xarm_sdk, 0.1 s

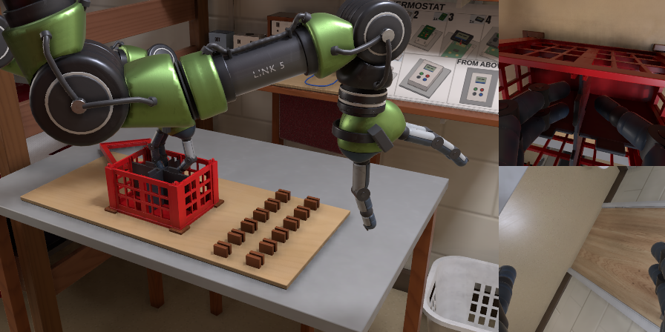R 592 -319 279, 59 -11 -80, 79 -15 60, 126, tips 0 -75 146, 12 74 147, -12 74 147. L 401 267 102, -14 14 -98, 58 -79 -20, 23, tips 0 21 145, 12 -20 146, -12 -20 147. Base. Camera 122 -867 626, 35 84 -41, 92 -39 -1
right.set_servo_cartesian([592.0, -319.2, 278.7, 143.2, -0.1, 79.1])
right.set_gripper_position(850)
right.move_thumb(0.0, -74.9, 145.6)
right.move_index(11.5, 73.7, 146.7)
right.move_middle(-11.5, 73.7, 146.7)
left.set_servo_cartesian([401.4, 266.8, 101.7, -168.6, 1.6, 36.6])
left.set_gripper_position(158)
left.move_thumb(0.0, 20.9, 144.7)
left.move_index(11.5, -19.6, 146.3)
left.move_middle(-11.5, -19.7, 146.6)
base.move(0.0, 0.0, 0.0)

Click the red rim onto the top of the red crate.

right.set_servo_cartesian([591.8, -319.2, 278.8, 143.2, -0.2, 79.1])
right.move_index(11.5, 73.6, 146.8)
right.move_middle(-11.5, 73.6, 146.8)
left.set_servo_cartesian([401.3, 266.5, 104.2, -168.7, 1.6, 36.6])
left.set_gripper_position(187)
left.move_thumb(0.0, 23.2, 145.7)
left.move_index(11.5, -22.0, 146.3)
left.move_middle(-11.5, -22.1, 146.6)
base.move(0.0, 0.1, 0.0)
